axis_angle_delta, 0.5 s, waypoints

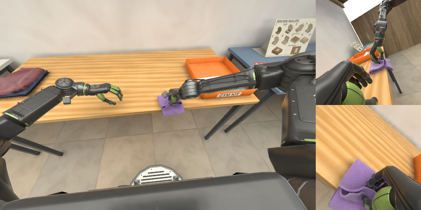R 491 -125 29, -4 6 -100, 99 15 -3, 9, tips 16 38 123, 21 60 124, 4 63 125, -13 60 122, -28 61 109. L 485 182 92, -9 -53 -84, -25 83 -50, 31, tips 15 -24 124, 21 -70 125, 4 -70 125, -13 -70 122, -28 -73 109. Base. Head -5 52. Camera 98 -6 527, 61 -6 -79, -9 -100 0

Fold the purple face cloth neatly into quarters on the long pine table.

right position: 0.0 0.0 -0.2; gripper: 1.5; thumb: -0.1 -0.5 0.2; index: 0.0 0.2 0.1; middle: 0.0 0.0 0.0; ring: 0.0 -0.1 0.0; little: 0.0 -0.1 0.0
left position: 0.0 0.0 0.0; rotation: 0.86 -0.50 -0.04 0.1; gripper: 3.1; thumb: 0.0 0.0 0.0; index: 0.0 0.1 0.0; middle: 0.0 -0.1 0.0; ring: 0.0 -0.1 0.0; little: 0.0 -0.1 0.0
base: 0.0 0.0 0.0
